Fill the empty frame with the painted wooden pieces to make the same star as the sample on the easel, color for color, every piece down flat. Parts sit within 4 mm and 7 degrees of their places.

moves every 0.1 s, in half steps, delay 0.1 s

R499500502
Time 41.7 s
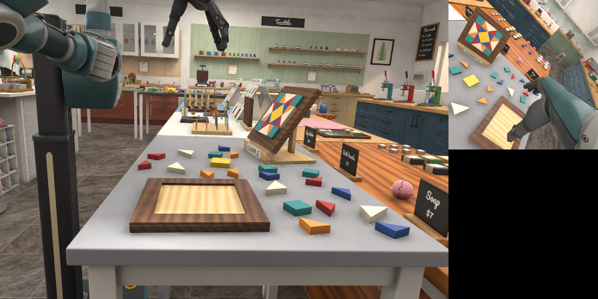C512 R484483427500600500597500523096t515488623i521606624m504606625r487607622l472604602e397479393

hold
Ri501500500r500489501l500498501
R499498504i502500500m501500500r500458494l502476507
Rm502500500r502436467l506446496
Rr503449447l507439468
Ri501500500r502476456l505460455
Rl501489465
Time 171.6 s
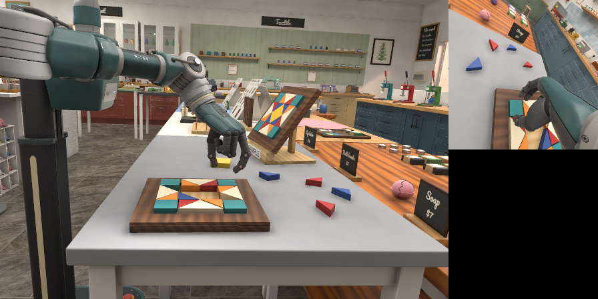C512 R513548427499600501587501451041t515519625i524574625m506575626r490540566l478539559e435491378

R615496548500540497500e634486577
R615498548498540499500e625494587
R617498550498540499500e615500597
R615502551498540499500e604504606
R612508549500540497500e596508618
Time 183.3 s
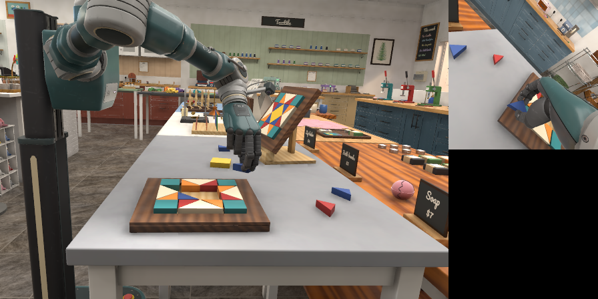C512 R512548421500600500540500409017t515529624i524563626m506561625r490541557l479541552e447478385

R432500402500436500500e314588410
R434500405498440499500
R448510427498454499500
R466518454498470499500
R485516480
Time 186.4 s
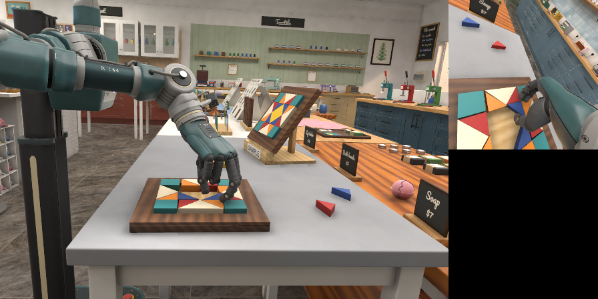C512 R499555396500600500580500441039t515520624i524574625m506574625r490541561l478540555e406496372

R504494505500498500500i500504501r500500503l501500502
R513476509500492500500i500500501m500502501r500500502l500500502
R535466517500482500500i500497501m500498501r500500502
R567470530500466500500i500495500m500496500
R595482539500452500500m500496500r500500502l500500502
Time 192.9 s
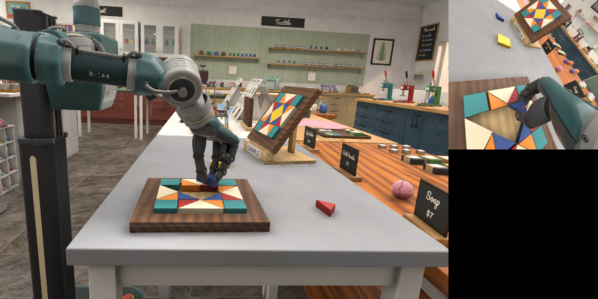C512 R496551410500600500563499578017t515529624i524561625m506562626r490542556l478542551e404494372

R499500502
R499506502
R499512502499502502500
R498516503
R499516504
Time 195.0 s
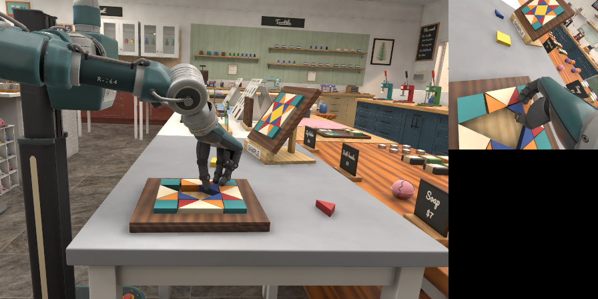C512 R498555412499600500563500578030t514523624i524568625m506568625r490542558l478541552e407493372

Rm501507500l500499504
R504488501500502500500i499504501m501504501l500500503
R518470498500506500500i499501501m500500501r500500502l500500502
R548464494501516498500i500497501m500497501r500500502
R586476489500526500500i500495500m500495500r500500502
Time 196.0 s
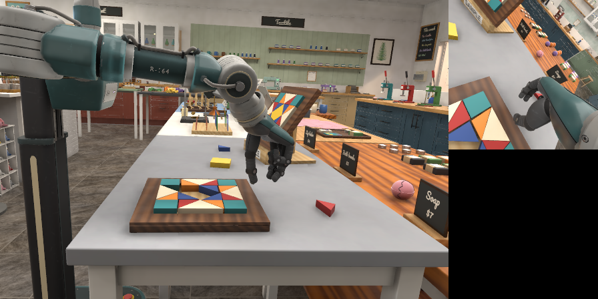C512 R530549407499600501586500551036t515521624i523572626m507572626r490540566l479540559e434491377

R624504484500538497500
R604516487498534496500
R573532493497524498500
R541534497498514499500
hold
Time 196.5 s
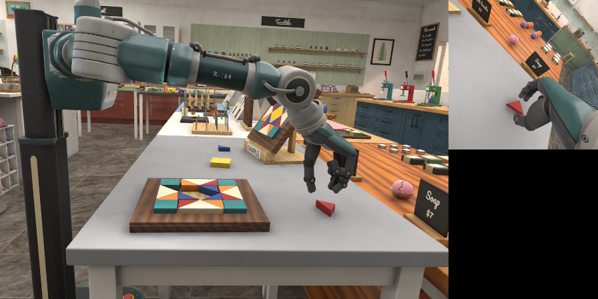C512 R557554403499600501596501527036t515521624i523572626m507572626r490540566l478539560e454493388

R502502501
hold
R498500503498500499500
hold
hold
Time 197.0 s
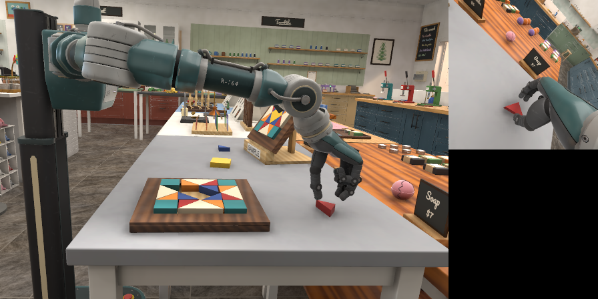C512 R558556403500600500597500525036t515521624i523572626m507572626r490540566l478539560e454494388

R496512499
R496524499
R496526502
R497518505
R495510504
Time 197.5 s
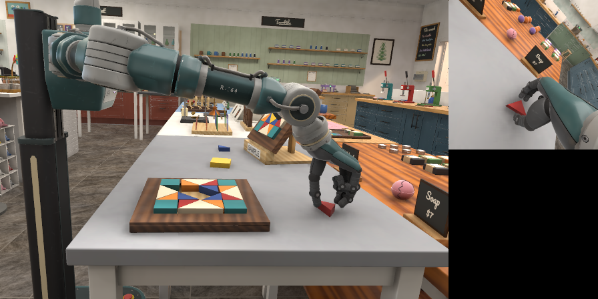C512 R558560403500600500597500525036t515521624i523572626m507572626r490540566l478539560e454496389

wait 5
R499496502
hold
hold
hold
Rt500506500i500494500m500494500
Rt500511500i500488500m500488500
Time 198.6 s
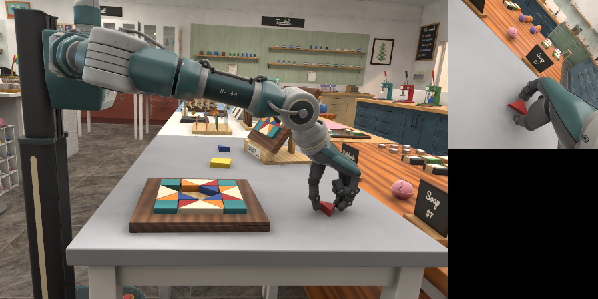C512 R558561403500600500597500525036t515521624i523572626m507572626r490540566l478539560e454496389

Rt500512500i500487500m500487500
Rt500503499i500498499m499498499
Rt500506498i500499499m499499498r500500499l501501499
Rt501511496i499497498m499498497r500500497l501500497
R496484502m500496498
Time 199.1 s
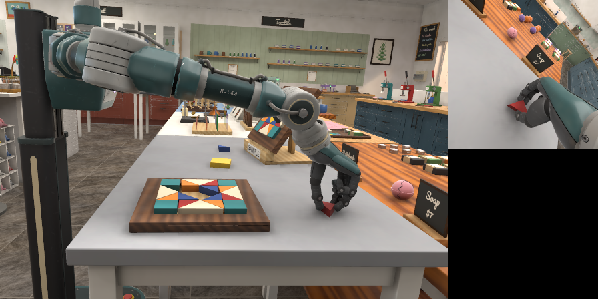C512 R558561403500600500597500525019t515530624i524564625m506564625r490540565l479539559e454496389

R494460501i499494498m500495498r500500497l501500497
R476444503500496500500m500495499r500500497l501501497
R445446506500488500500
R412460507500480500500t500508498r500500497l500500498
R389474508500474500500r500501497l500500498
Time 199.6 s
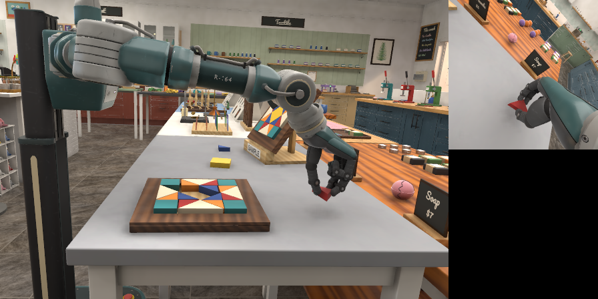C512 R551551403500600500595500530016t516532623i524563625m506563625r490540561l479540555e445492382

R375488508500470500500
R368500508502470501500
R368502508502470501500r500501498l500501498
R367502509500470503500
R368500511500470503500
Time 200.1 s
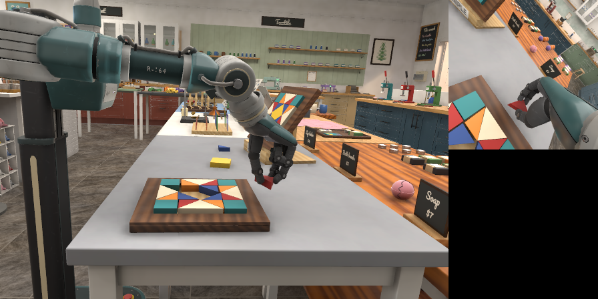C512 R519549405501600500584499554016t515531624i524562625m506563625r490541557l479540552e417492373

R369500509502470501500r500501499l500501499
R372500508502470501500
R374500510502470501500
R393504511500474503500
R425510506500482503500
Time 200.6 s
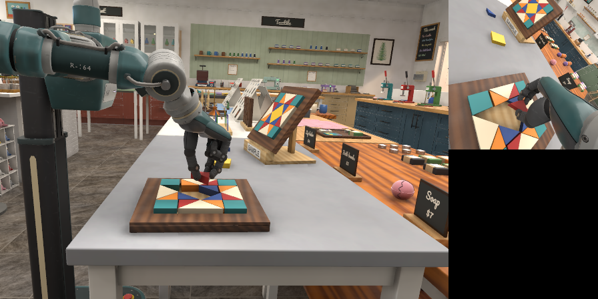C512 R484549408501600500566499575017t515531624i524563625m506563625r490542556l478542551e391490372

R459512503500488503500
Re483528503
R496502502
hold
Re494522501
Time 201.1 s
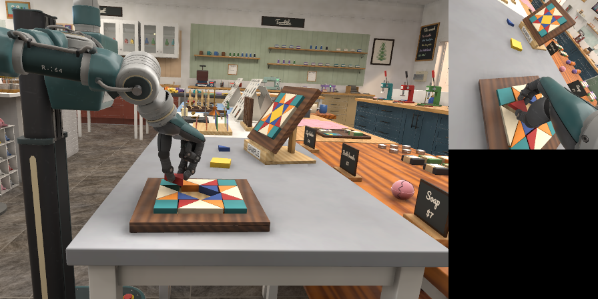C512 R479551408500600500562500578017t515531624i524563625m506563625r490542556l478542551e387490373

hold
Re494516501
Re494512501
Re494512501
hold
R500502503t499509498i498493498r499501500
Re497512500
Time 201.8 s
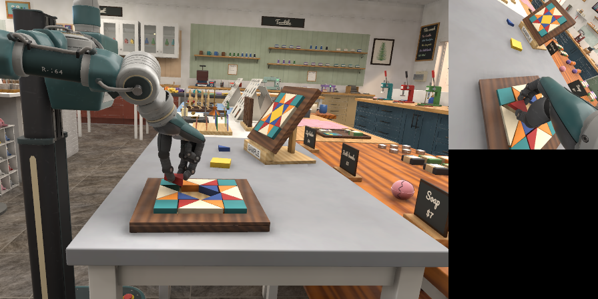C512 R479551408500600500562500578017t515531624i524563625m506563625r490542556l478542551e387492373

hold
hold
hold
R499506502500504500500
R499512502500506500500
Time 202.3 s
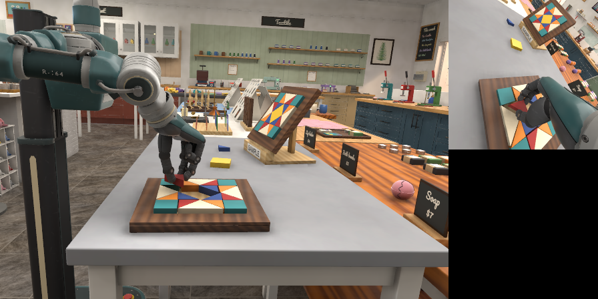C512 R479552408500600501563500578017t514531624i523563625m505563625r490543556l478542551e387493373

R499518502t502509497
R498518503498502499500
R494510505
R490502508
R487500508
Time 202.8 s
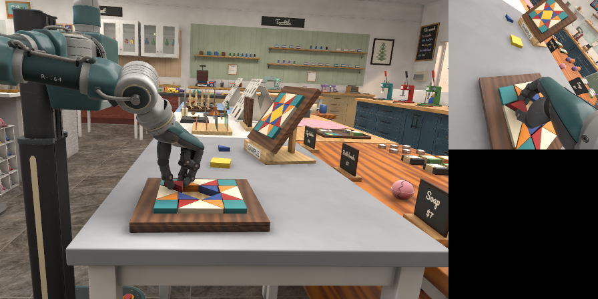C512 R478555409500600500565500576017t515531624i523563625m505562625r490543556l478542551e386493373

R488500506
hold
hold
hold
Rt501505499i499497499m501498499
Rt499500500i500499500m500499500
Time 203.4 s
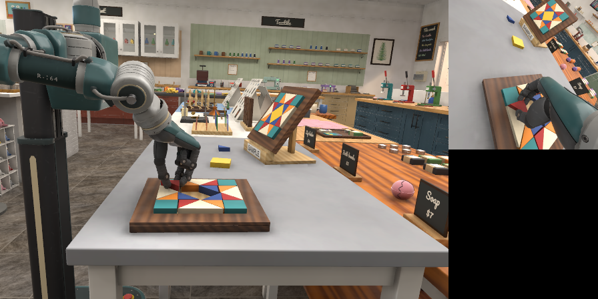C512 R476555409500600500565500576017t515531624i523563625m506562625r490543556l478542551e384493374

Rt500499500i500501500m500501500
Rt500498500i500502500m500502500
Rt500498500i500503500m500503500
Rt500497500i500503500m500503500
Rt500493500i500507500m500508500r500498503l500499503
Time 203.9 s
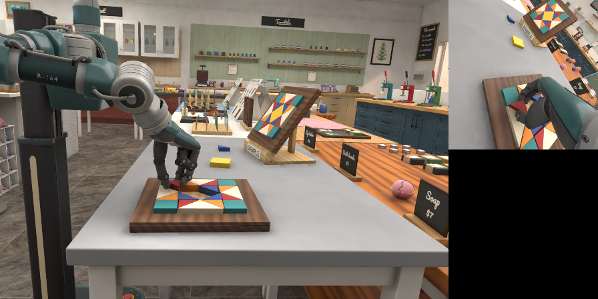C512 R476555409500600500565500576022t514528624i524566625m506566625r490543556l478542551e384493374

Rt501491501i500508501m500506500r501497504
Rt501491501i500508501r500498506l501498506
Ri500506501m501501500r500500504l501499504
R500490510500494500500t501496500i500505500r500500503l500500503
R504472522500486500500i500504500r500500502l500500502
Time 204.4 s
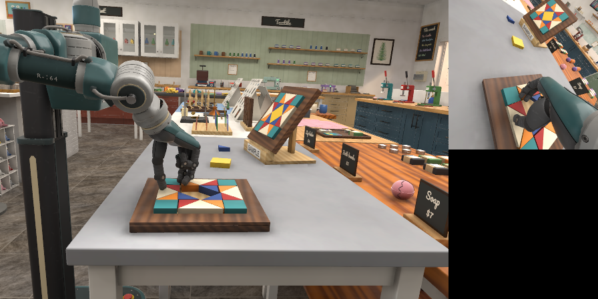C512 R477553410500600500563500578041t515518624i524576625m506572625r490541563l478540557e385493374

R510466548500466500500t500502500i500499500r500500502
R516478582500442500500t499504500i500496500r500500502l500500502
R521492603500426500500r500500502l501500501
R524498612500420500500l501500501
R522498613500418500500t500501500
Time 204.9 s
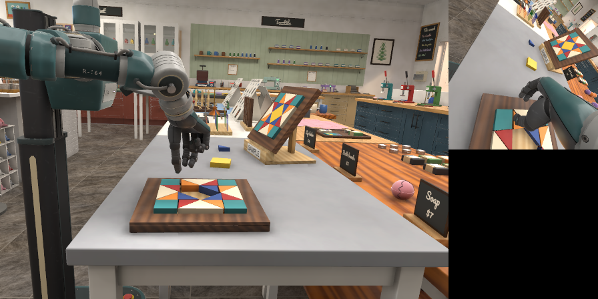C512 R481550429500600500518500598036t515521624i523572625m507572625r490540566l479540559e407492372

R519498613500418500500
R517496612502418501500e651494539
R516496614502418501500
R518496615500418500500
R519498616500418500500
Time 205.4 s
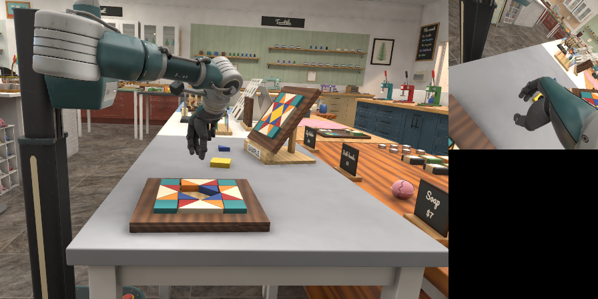C512 R487549458500600500446500584035t515522624i523572625m507572625r490540566l479540559e447492384

R521498617500418500500
R518500617500418500500
R516502616501418498500e611488638
R517502612501418498500e592480647
R518498610500420497500
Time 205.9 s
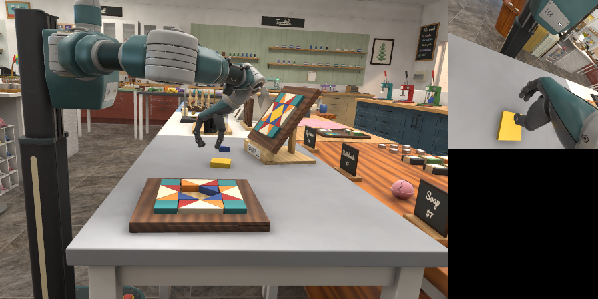C512 R493549488499600500403499525035t515522624i523572625m507572625r490540566l479540559e479491417

R515498611498420499500
R517498612500418500500e541502665
R518500615500418500500e523492670
R519502616501418498500e505478672
R520506614500418497500
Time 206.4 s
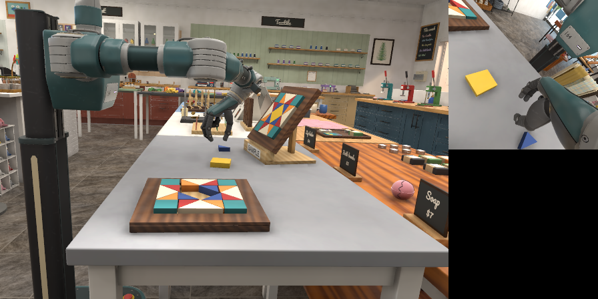C512 R499549517499600500412499453035t515522624i523572625m507572625r490540566l479540559e488489460

R517518597500430497500
R510536570500450497500
R505538538501470498500
R502520514
hold
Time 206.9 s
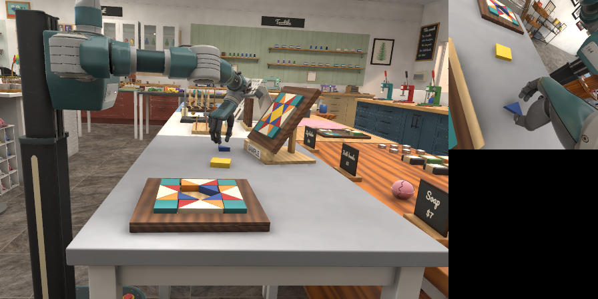C512 R502556534499600500437499422035t515522624i523572625m507572625r490540566l479540559e484493484

hold
R498500499
Re500510500
hold
hold
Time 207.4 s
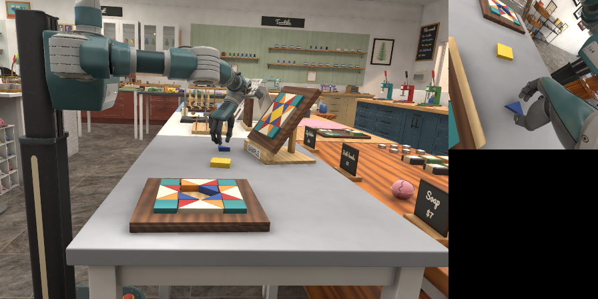C512 R502556533499600500437499422035t515522624i523572625m507572625r490540566l479540559e484494483

R498512499
R498526499
R498528499e497530500
R497520500e497528500
hold
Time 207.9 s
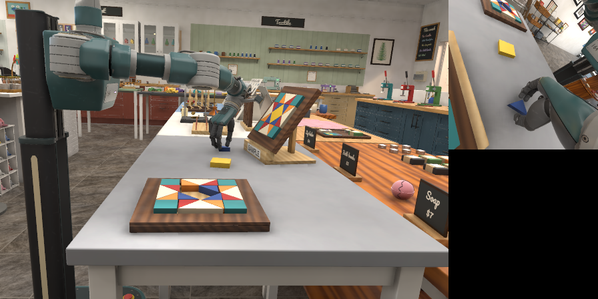C512 R502561533499600500437499422035t515522624i523572625m507572625r490540566l479540559e484498483

hold
hold
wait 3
R497500498
hold
hold
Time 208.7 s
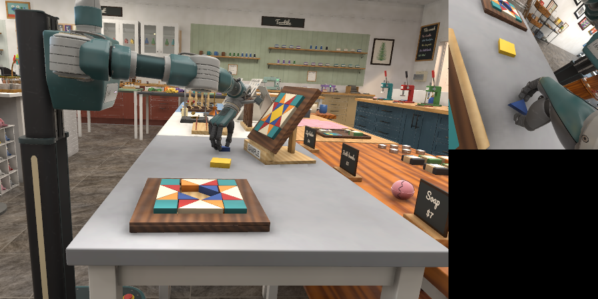C512 R502561533500600500437500422035t515522624i523572625m507572625r490540566l479540559e484499483

hold
Rt500505500i500494500m500494500
Rt500511500i500489500m500489500
Rt500512500i500488500m500488500
Rt500501500i500499500m500499500
Rt501504499i500499499m500499499r500500499l500500499
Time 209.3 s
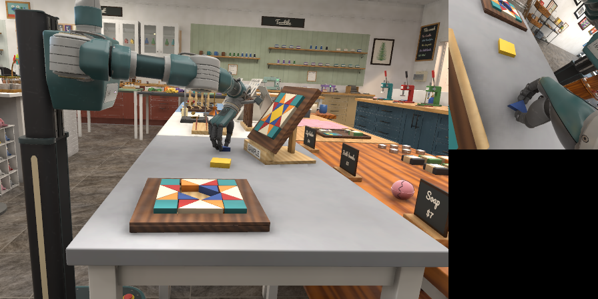C512 R502561533499600500437499422020t515529625i524563626m507563626r490540566l479540559e484499483

Rt501509497i499497498m499497498r500500497l500500497
R497484498t501511497i499495499m499495498
R495458497t501511497i499494499m500494498r500500497e503464495
R494442474501506498500r500500497l501501498
R489446436501514498500i499493498m500494498l501501498
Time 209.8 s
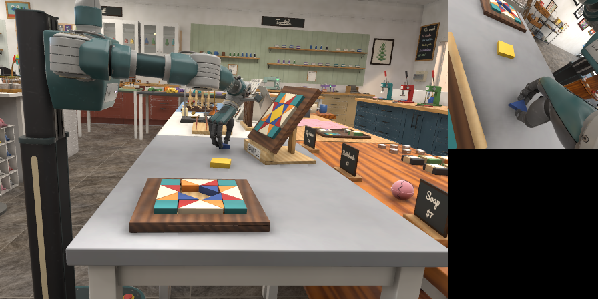C512 R501556532500600500437500423018t515531624i524563626m506563625r490540562l479540556e485493480

R484462396500522500500r500500497l501501498
R480476374499526502500t500510497l500500498
R481490367499528502500r500501497l500500498
R482498368499530502500
R485502368499530502500r500501498l500501498
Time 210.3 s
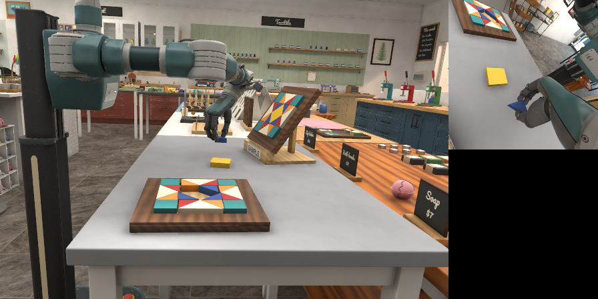C512 R497548504501600500422501437017t515530624i524563625m506563625r490541558l479541553e488492444

R486502366499530502500
R486500366499530502500
R485498368499530502500r499501499
R482498368499530502500
R482498368497528500500
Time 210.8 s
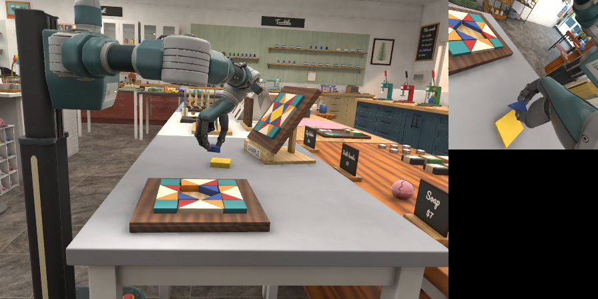C512 R493549465500600501407500463017t515530624i524563625m506563625r490542556l478542551e474494410

R484498369497528500500
R485498370500528500500
R487498369500530500500
R486498366497530500500
R485498368497528500500
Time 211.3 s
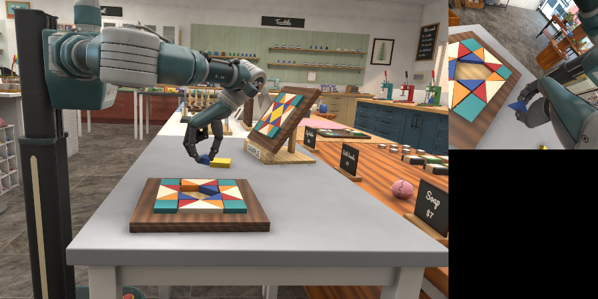C512 R490548434500600500401500486017t515530624i524563625m506563625r490542556l478542551e452494387

R483500371500528500500
R483506391500524500500
R487516420497518500500
R492516455497510500500
R495508482
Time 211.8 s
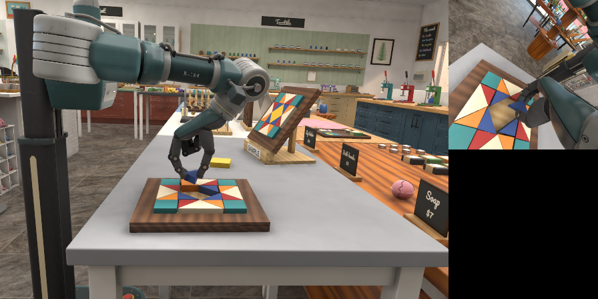C512 R486551405499600500400499507017t515530624i524563625m506563625r490542556l478542551e437493379

hold
hold
hold
hold
R499498504
hold
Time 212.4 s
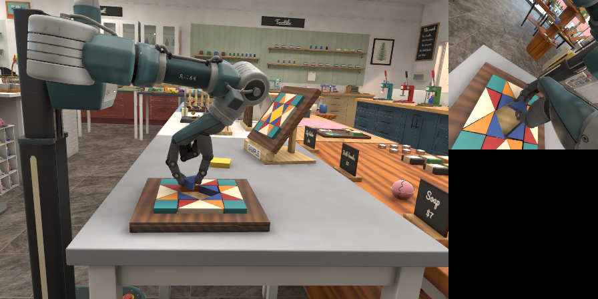C512 R486551404499600500400500507017t515530624i524563625m506563625r490542556l478542551e437493379

hold
R498498503
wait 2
R498506503
R497514505
R497520505
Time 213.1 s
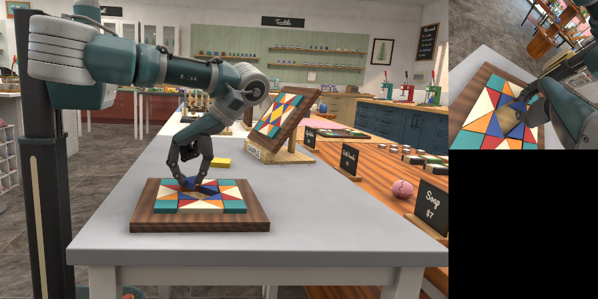C512 R486553405500600500400500507017t515530624i524563625m506563625r490542556l478542551e438494379

R495518507500508500500
R490510515500544500500e486496492
R484502523500580497500
R482496522500584497500
R483498517502566501500
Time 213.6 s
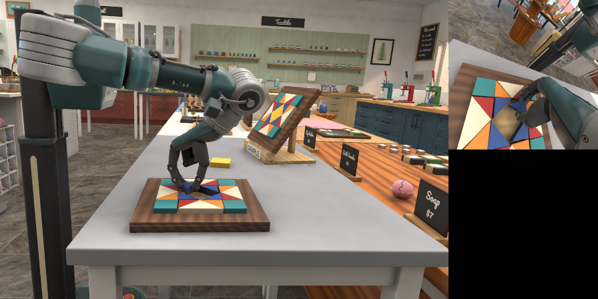C512 R484555409500600499413501549017t514529624i523561625m506562625r490542556l478542551e432493377

R489500512502538501500
hold
hold
R499500502
hold
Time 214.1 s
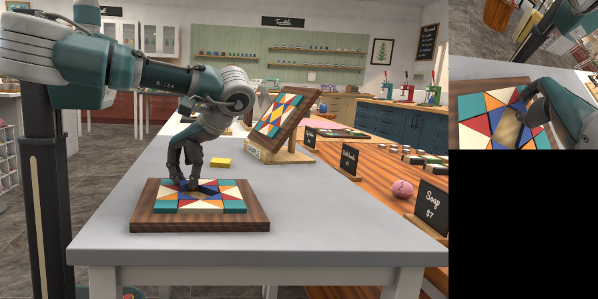C512 R483555410500600500422500562017t514529624i524561625m506562625r490542556l478542551e429493376

hold
Rt501507498i499498499m500498499
Rt500501500i500499500m500499500
Rt500499500i500501500m500501500
Rt500498500i500502500m500502500
